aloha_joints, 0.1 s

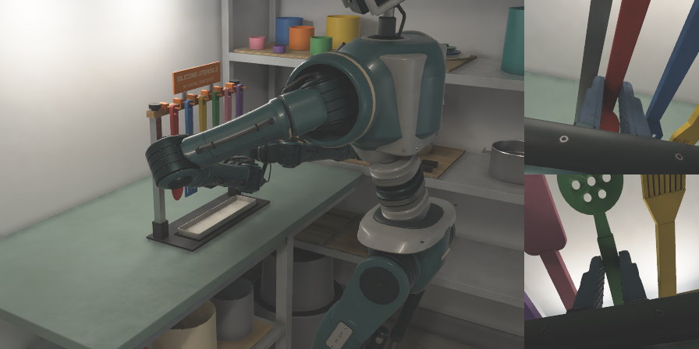R joints 31 24 -73 114 -49 -71 -100, 492 -25 215, 99 11 -1, -11 99 -2, 18. L joints 66 43 -112 123 -39 -90 -70, 488 151 215, 100 -1 1, -1 -100 0, 18. Torso joints 438. Base. Camera -462 1265 694, 50 -80 -33, -84 -54 0
[1.152, 0.758, -1.960, 2.143, -0.673, -1.569, -1.214, 0.16, 0.544, 0.412, -1.272, 1.984, -0.864, -1.244, -1.754, 0.16, 0.438, 0.000, 0.000, 0.000]

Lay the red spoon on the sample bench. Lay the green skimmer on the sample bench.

[1.153, 0.759, -1.959, 2.144, -0.671, -1.567, -1.215, 0.00, 0.545, 0.412, -1.271, 1.983, -0.862, -1.243, -1.754, 0.00, 0.438, 0.000, 0.000, 0.000]
